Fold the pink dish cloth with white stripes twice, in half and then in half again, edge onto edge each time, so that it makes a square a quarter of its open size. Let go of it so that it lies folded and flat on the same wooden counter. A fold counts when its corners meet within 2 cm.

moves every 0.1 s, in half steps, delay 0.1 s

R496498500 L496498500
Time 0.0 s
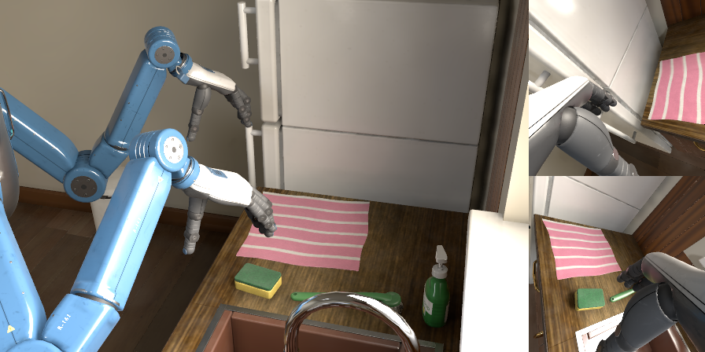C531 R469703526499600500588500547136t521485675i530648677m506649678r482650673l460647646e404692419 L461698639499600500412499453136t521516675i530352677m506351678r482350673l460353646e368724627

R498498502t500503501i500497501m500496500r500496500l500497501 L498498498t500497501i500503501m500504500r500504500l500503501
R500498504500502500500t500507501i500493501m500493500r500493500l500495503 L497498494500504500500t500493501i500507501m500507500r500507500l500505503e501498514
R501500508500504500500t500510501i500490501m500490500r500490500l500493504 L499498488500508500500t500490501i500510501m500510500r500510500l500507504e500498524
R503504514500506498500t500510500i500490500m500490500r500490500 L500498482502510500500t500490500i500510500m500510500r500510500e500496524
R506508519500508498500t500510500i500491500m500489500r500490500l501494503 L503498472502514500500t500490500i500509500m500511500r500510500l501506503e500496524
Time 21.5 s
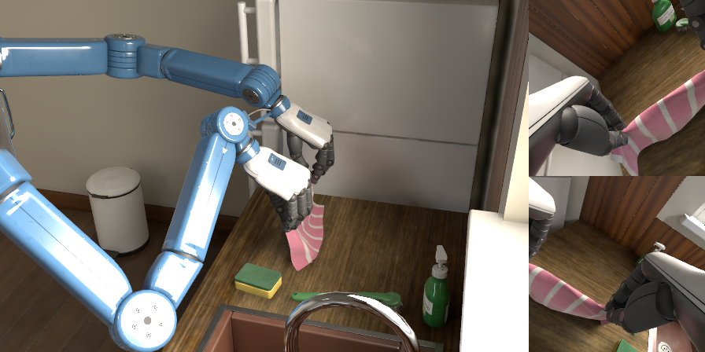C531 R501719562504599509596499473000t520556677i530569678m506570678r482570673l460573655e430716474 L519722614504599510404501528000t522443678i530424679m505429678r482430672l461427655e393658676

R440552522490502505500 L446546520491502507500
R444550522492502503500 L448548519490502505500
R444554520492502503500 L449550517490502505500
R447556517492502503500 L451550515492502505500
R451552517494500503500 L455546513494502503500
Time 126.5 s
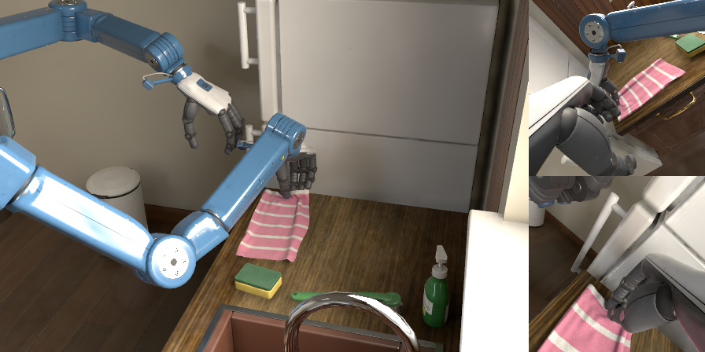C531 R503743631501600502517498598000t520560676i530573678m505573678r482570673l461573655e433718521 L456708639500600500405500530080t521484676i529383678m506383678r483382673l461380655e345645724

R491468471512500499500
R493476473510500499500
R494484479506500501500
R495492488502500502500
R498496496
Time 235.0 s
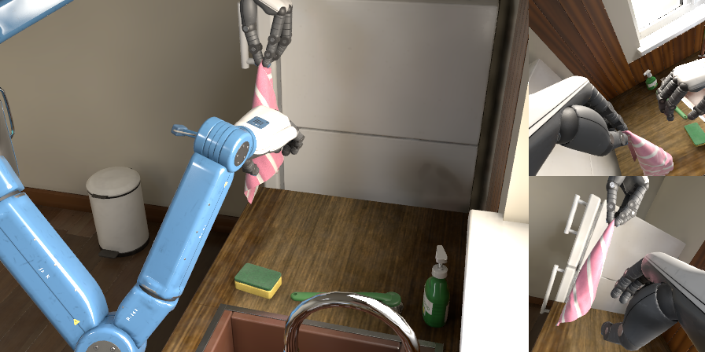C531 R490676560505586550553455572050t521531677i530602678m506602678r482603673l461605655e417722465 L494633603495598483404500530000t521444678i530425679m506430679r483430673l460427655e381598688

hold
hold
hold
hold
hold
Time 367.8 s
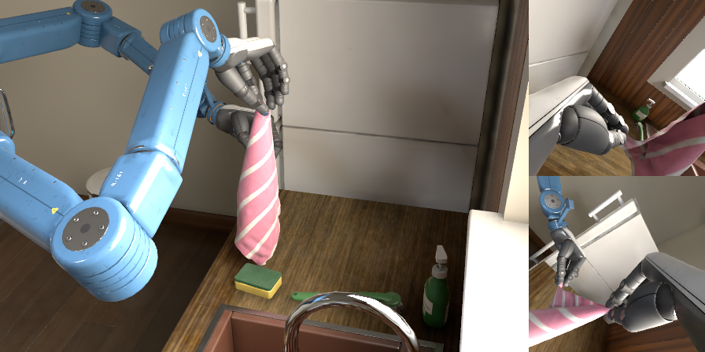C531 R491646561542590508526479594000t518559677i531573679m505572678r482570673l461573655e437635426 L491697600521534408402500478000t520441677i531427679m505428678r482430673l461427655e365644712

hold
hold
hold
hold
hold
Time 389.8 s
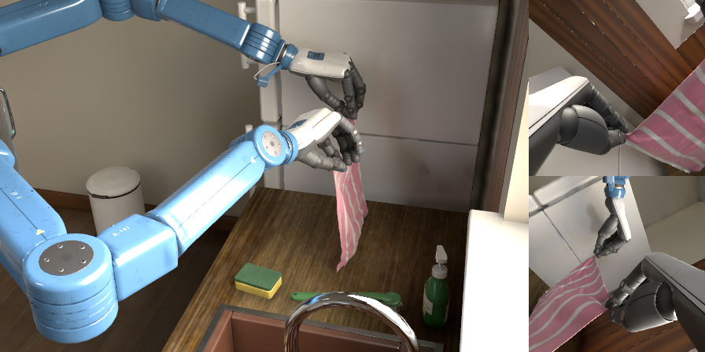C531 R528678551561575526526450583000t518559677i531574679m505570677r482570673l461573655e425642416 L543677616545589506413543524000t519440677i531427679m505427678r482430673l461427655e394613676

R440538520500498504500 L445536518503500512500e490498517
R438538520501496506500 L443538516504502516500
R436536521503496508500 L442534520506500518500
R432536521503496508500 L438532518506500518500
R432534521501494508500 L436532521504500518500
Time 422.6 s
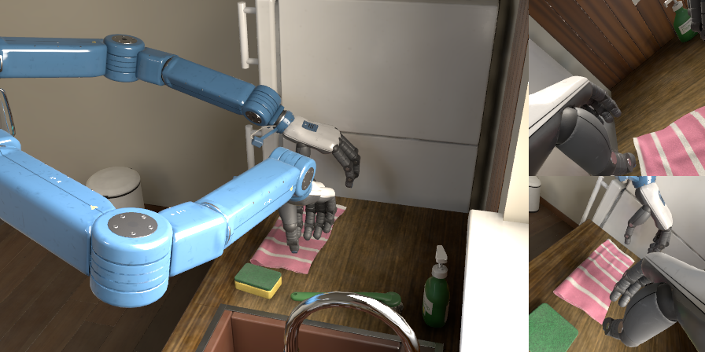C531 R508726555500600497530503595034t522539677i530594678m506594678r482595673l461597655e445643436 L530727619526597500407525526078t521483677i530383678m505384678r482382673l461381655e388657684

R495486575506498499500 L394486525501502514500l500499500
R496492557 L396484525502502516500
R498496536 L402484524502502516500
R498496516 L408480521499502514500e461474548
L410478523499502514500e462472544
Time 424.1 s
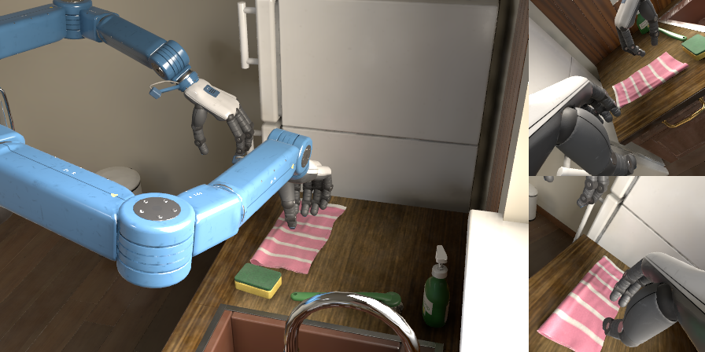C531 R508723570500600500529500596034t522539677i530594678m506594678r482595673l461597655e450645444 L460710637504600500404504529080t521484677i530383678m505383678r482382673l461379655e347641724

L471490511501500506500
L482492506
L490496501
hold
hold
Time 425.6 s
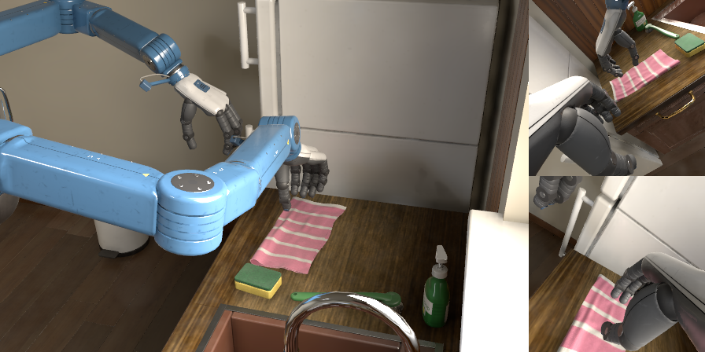C531 R506730601499600499543501590050t521531677i530602678m506602678r482603673l461606655e462649469 L455708639501600500404501529080t521484677i530383678m505383678r482382673l461379655e344639725

R492540539502512498500
R490548523502510498500 L498498498
R491552511500506496500
R492546503
R494532501
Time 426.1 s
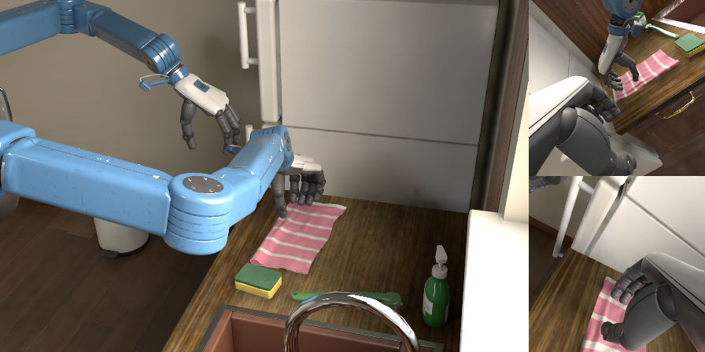C531 R505742607500600499549501587050t521531677i530602678m506602678r482603673l461606655e463656475 L455708639501600500404501529080t521484677i530383678m505383678r482382673l461379655e344639725

R492514501
R488502503
R484496506
R482498506
R484498506
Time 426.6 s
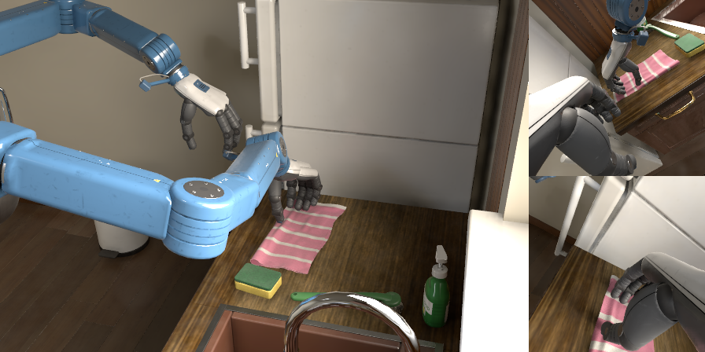C531 R502745608500600500549500587050t521531677i530602678m506602678r482603673l461606655e463657475 L455708639501600500404501529080t521484677i530383678m505383678r482382673l461379655e344639725

R486498505e503498510
R486498503e503498508
R488494503t500502500i500499500m500498500r500498500l500498500e503500510
R492484503t500505500i500495500m500495500r500495500l500495500e503496508
R494472503t500505500r500495500
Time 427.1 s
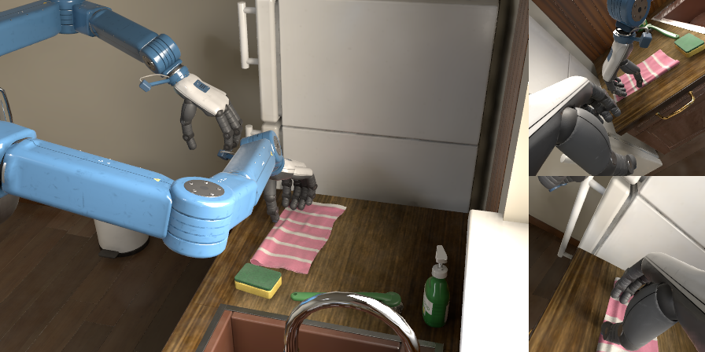C531 R500744609500600500549500587046t522533677i530600678m506600678r482600673l460604655e463656476 L455708639501600500404501529080t521484677i530383678m505383678r482382673l461379655e344639725

R496460500t500504500i500495500m500495500r500495500l500495500
R498454500500498500500t500499500i500500501m501500500l500496500
R508454503500494500500t500503500i500498500m500499500r500498500
R521462508500492502500t500501500m500499500
R540470514500492502500i500497499m500499500
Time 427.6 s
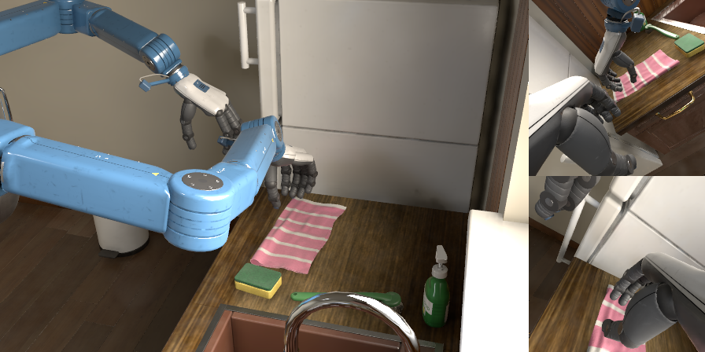C531 R502733610500600500546500589037t522537677i530595678m506596678r482595673l460598655e464652475 L455708639501600500404501529080t521484677i530383678m505383678r482382673l461379655e344639725

R552474519500494500500t500506498i500495499m500498499e512488537
R564478522502494498500t500501500i500499500m500499500e513492545
R569482523502494498500t500503500e511500549
R556490516500494500500t500506499i500498500m500498500e509502545
R537494510t500499500i500501500m500499500 L496498500
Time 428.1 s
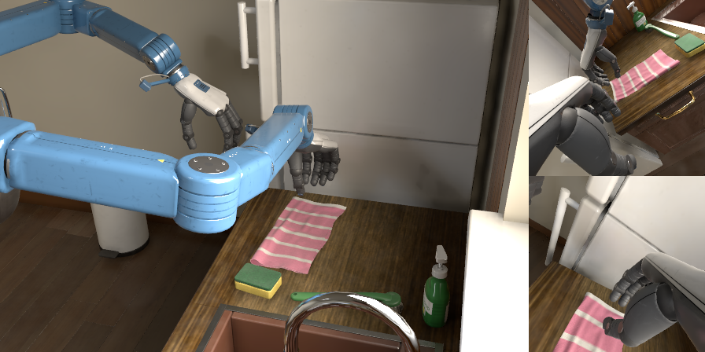C531 R518729615499600500540501592030t522542676i530593678m506594678r482595673l460598655e466650485 L455709639501600500404501529080t521484677i530383678m505383678r482382673l461379655e344639725

R517496504
hold
hold
R498498498502500498500
R498498500 L498498500
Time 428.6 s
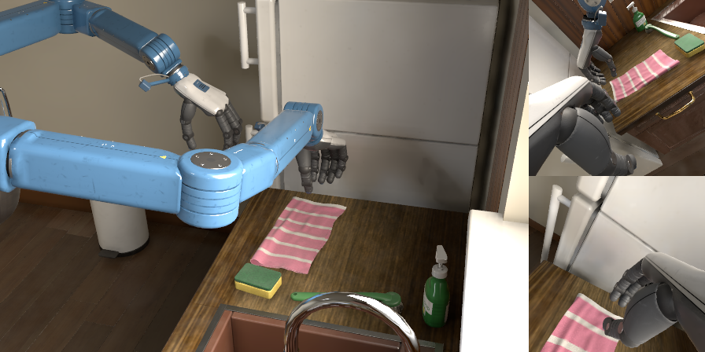C531 R521728616500600500540500592033t522539676i530594678m506594678r482595673l460598655e467650487 L455708639501600500404501529080t521484677i530383678m505383678r482382673l461379655e344639725

hold
R496498500i500499500m500499500r500498500l501498500
R496498500500498500500t500503500i500496500m500496500r500495500l501494500
R494498499500496500500r500495500
R494496499500492500500t500503500i500496500m500496500l500497500
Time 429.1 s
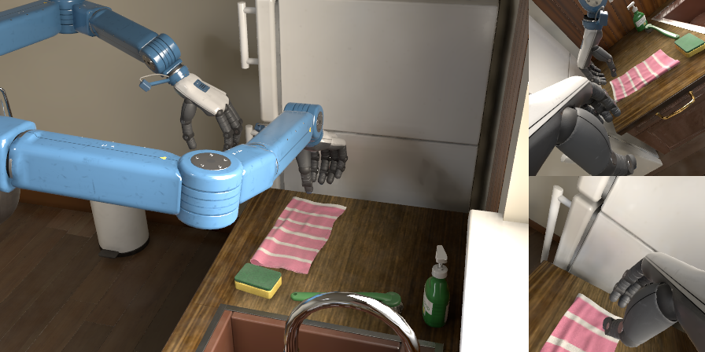C531 R521729616500600501538499592028t522541676i530591678m506590678r482591673l461593655e466650487 L455708639501600500404501529080t521484677i530383678m505383678r482382673l461379655e344639725

R492498499500486498500t500503500m500498500
R490498499500480498500t500501500i500499500m499500500
R488498499500478500500t500505499i500497500m500499500
R488498499500474500500t500501500i500500501m500500501
R484500500500468500500t500502500i500499500m500499500
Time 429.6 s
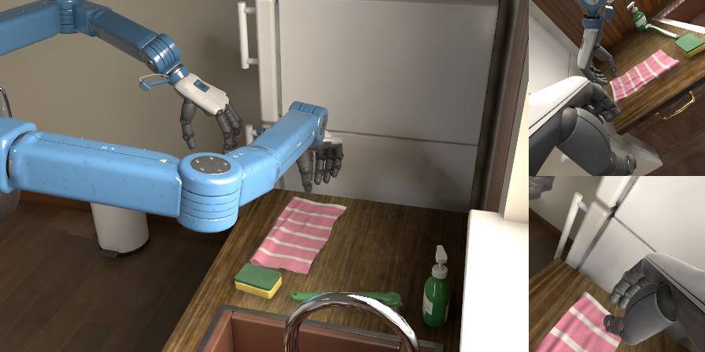C531 R519729616501600501520499598021t522545676i530587678m506588678r482590673l461592655e466652487 L455708639501600500404501529080t521484677i530383678m505383678r482382673l461379655e344639725

R484500500498464500500t500506499i500496499m500498499
R484498502498464502500t500499501i500501500m500500499
R482500502500464502500m500501500
R484500502500464500500e504512540
R484500502498464500500
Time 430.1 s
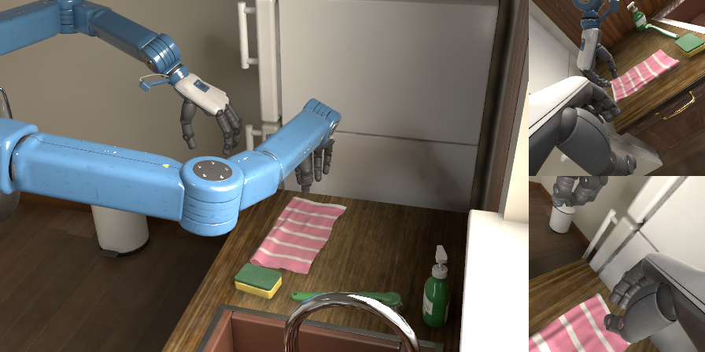C531 R515729616501600501486499599023t522545677i530589678m506588677r482590673l461592655e466656492 L455708639501600500404501529080t521484677i530383678m505383678r482382673l461379655e344639725

R484500502498466500500
R484502500498466500500
R484502502498464500500
R484504502498464500500
R484504504498466500500
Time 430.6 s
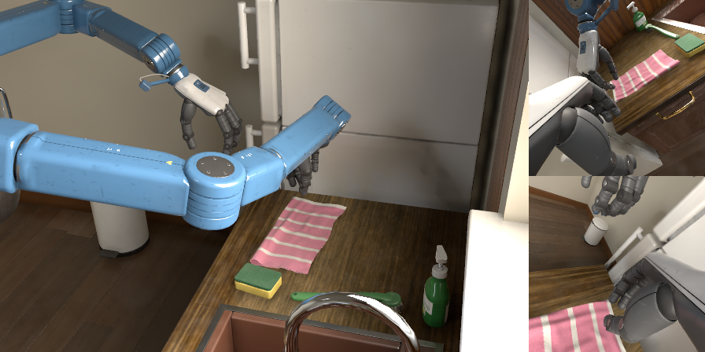C531 R511730616501600501453500588023t522544677i530589678m506589678r482590673l461592655e467659501 L455708639501600500404501529080t521484677i530383678m505383678r482382673l461379655e344639725

R486504503496466500500e500500560
R484504504496466500500e500498564
R486506503498466500500e498500562
R486508503498466500500
R486508501496466498500
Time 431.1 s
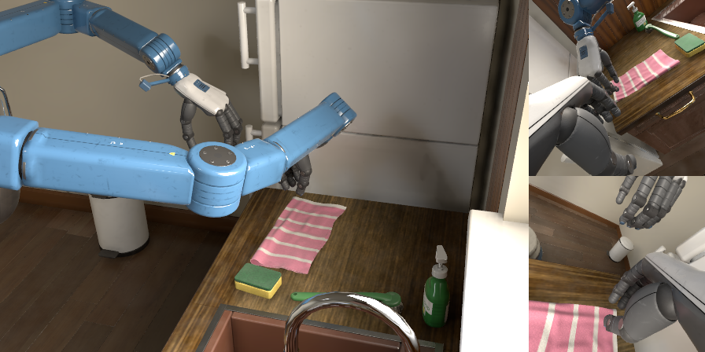C531 R508733617501600501427500569023t522544677i530589678m506589678r482590673l461592655e467659512 L455708639501600500404501529080t521484677i530383678m505383678r482382673l461379655e344639725

R486506503496468498500
R486506503498472498500
R490506501498476498500
R492506501496482498500
R492502501496486500500
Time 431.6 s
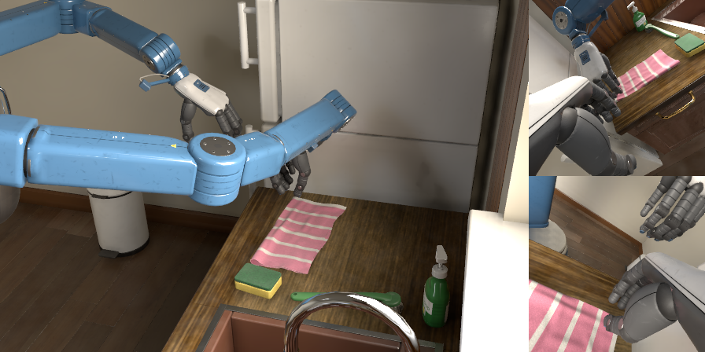C531 R506735618502600500412502548023t522544677i530589678m506589678r482590673l461592655e466660522 L455708639501600500404501529080t521484677i530383678m505383678r482382673l461379655e344639725

R494500501498490500500
R496500500500494500500
hold
hold
hold
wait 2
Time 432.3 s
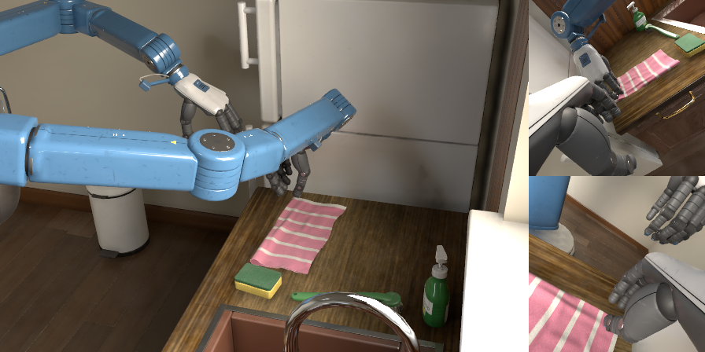C531 R505735618502600499410502544023t522544677i530589678m506589678r482590673l461592655e465660524 L455708639501600500404501529080t521484677i530383678m505383678r482382673l461379655e344639725

R498498496
hold
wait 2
R496504498
R496518498
R498530498500500498500
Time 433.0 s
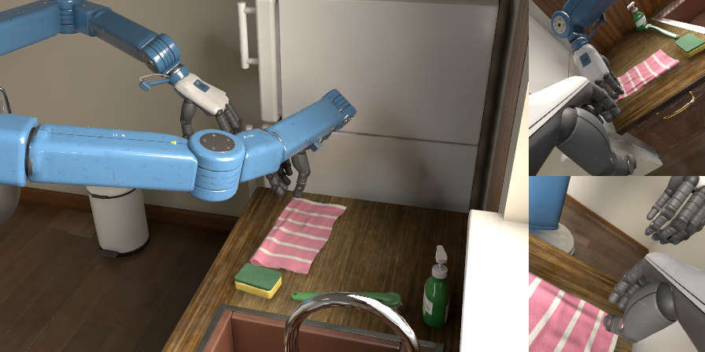C531 R505736618502600499410502544023t522544677i530589678m506589678r482590673l461592655e465661524 L455708639501600500404501529080t521484677i530383678m505383678r482382673l461379655e344639725

R498538496
R498538496
R498534498
R498524498
R498512498
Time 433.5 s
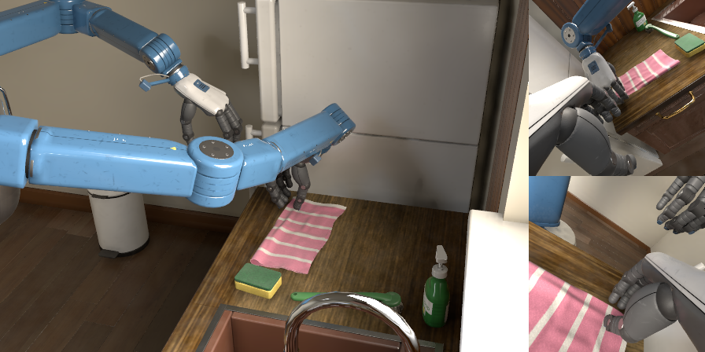C531 R505747618502600499410502544023t522544677i530589678m506589678r482590673l461592655e464666527 L455708639501600500404501529080t521484677i530383678m505383678r482382673l461379655e344639725

R498508498
hold
R498506498t499500500
hold
hold
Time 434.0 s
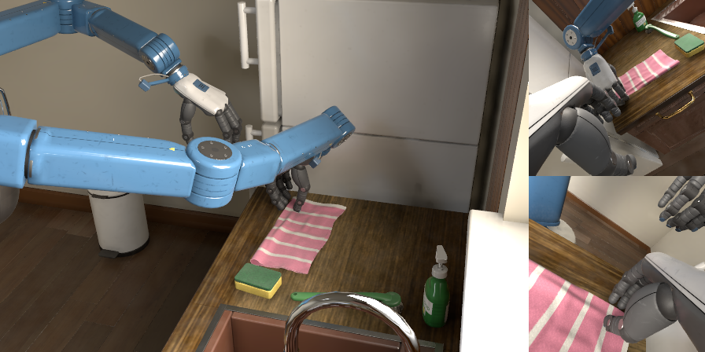C531 R505747618502600499410502544023t522544677i530588678m506589678r482590673l461592655e463666527 L455708639501600500404501529080t521484677i530383678m505383678r482382673l461379655e344639725

hold
Rt499501499
Ri500501500
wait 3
R498504496500500500500
R500504496502500502500t500500501
R500504498502500504500t501500501
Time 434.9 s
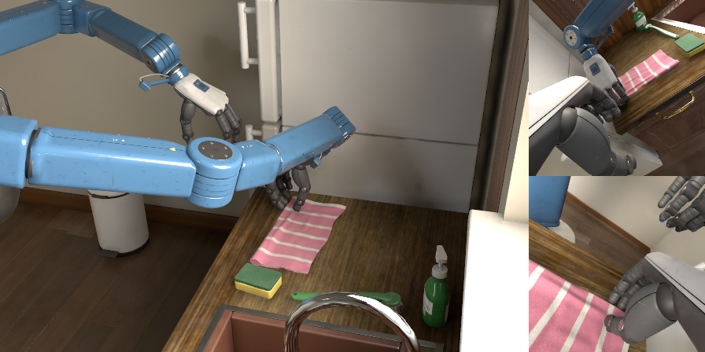C531 R505747618501600500410501544022t521545676i530589678m506589678r482590673l461592655e463666527 L455708639501600500404501529080t521484677i530383678m505383678r482382673l461379655e344639725

hold
R496506498
R496506496t500498500
hold
hold
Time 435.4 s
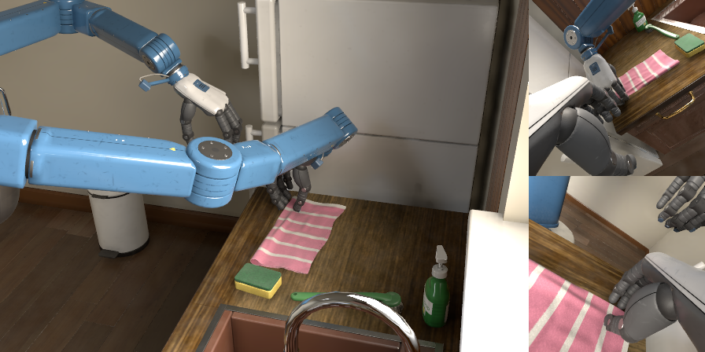C531 R505747618500600500410500544022t522545676i530589678m506589678r482590673l461592655e463666528 L455708639501600500404501529080t521484677i530383678m505383678r482382673l461379655e344639725

Rt500498501
Ri500499500
hold
R496506496500500500500t500497501
R496506496498500498500
R496506496498500496500
Rt500497501i500501500
R500504496
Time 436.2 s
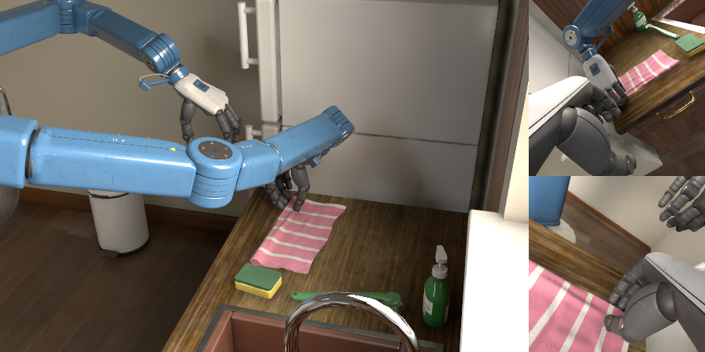C531 R505747618503600499410503544022t521544677i530587678m506589678r482590673l461592655e463666527 L454708639501600500404501529080t521484677i530383678m505383678r482382673l461379655e344639725

R500504496
hold
Rt500497500
hold
Ri500501501
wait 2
Rt500503500i500498500m500497500r500496500l500496500
R494506499500500500500t500505500i500495500m500496500r500495500l500495500
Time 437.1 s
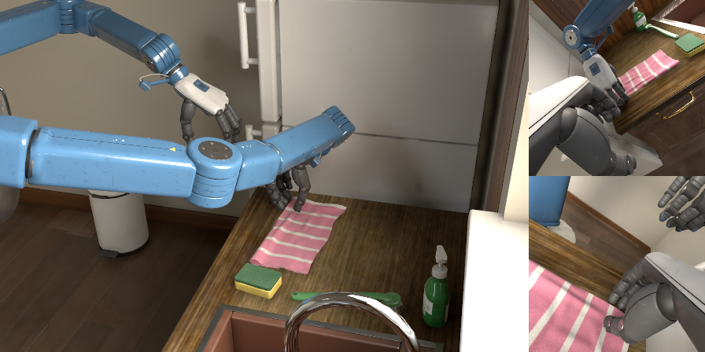C531 R505747618502600499410502544024t521543677i530588678m506589678r482590673l461592655e463666527 L455708639501600500404501529080t521484677i530383678m505383678r482382673l461379655e344639725

R492506501t500505500i500494500m500496500r500495500l500495500
R492506501t500505500i500494500m500496500r500495500l500495500
R492506499t500505500i500494500m500496501r500495500l500495500
R492506499t500506500i500494500m500495501r500495500l500494500
R492506499t500506500i500493500m500495500r500494500l500494500
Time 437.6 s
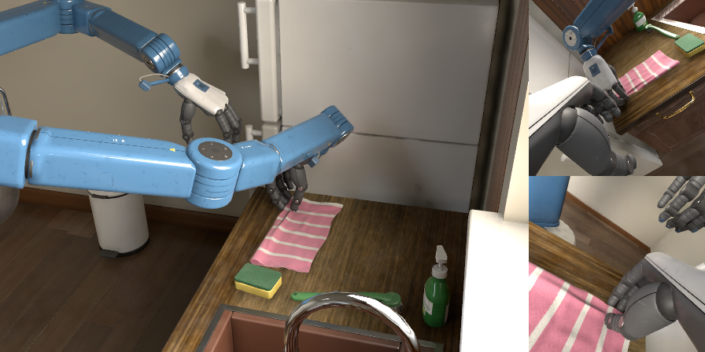C531 R504747619502600499410502544011t521549677i530581679m506582678r482581673l461583655e463666527 L455708639501600500404501529080t521484677i530383678m505383678r482382673l461379655e344639725

R490506499t500507499i500493499m500494499r500494500l500494500
R492506499t500507499i500492499m500494499r500494500l500494500
Rt501506500i500493499m500495500r500494500l500495500
Rt501506500m500495500
Rt501503499m500499500
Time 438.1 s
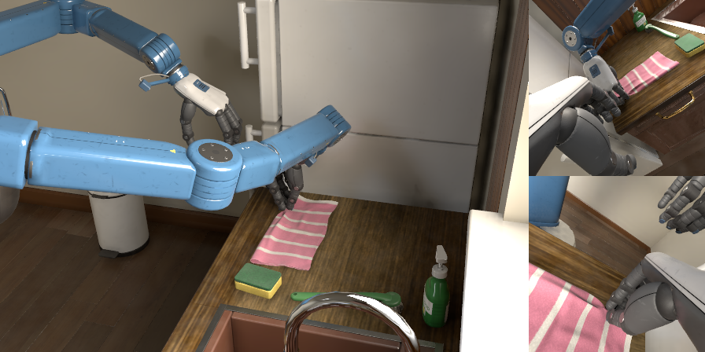C531 R503747619502600499410503544000t521555678i530572679m506574678r482572673l461574655e463666526 L455708639501600500404501529080t521484677i530383678m505383678r482382673l461379655e344639725

R498506496500500502500t501509497i500495498m500498499
Rt502514495i499493497m500497498
Rt502517495i499492497m500496498
R496506498
hold
R498498498
